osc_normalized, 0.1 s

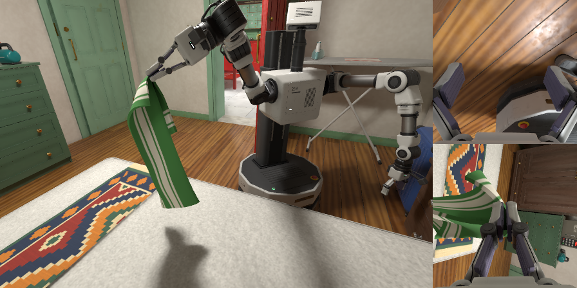R 535 -788 1040, -5 -87 -50, -23 -48 85, 3. L 563 248 407, 0 0 -100, 0 -100 0, 96. Camera 1101 -828 1122, -85 29 -45, 33 94 -3

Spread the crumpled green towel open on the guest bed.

[0.000, 0.000, 0.000, 0.000, 0.000, 0.000, 1.00, 0.000, 0.000, 0.000, 0.000, 0.000, 0.000, -1.00]
